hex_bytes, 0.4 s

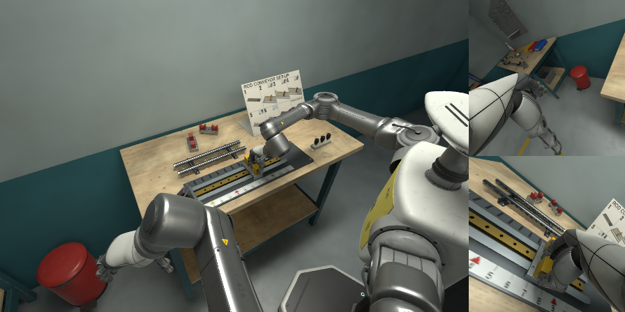R 97 747 757, 0 100 1, -47 -1 88, 30, tips 15 27 134, 26 73 135, 7 74 135, -11 47 60. L -206 516 219, 0 100 0, 100 0 -1, 104, tips 9 10 133, 25 -112 135, 7 -113 135, -11 -113 131. Base. Camera 815, 0 66 75, 100 1 0

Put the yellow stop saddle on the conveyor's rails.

C8F7D97F1800800800DB0800800800800800800800800800800800800800800800800800800000800800800800800800800800800800800800800800800
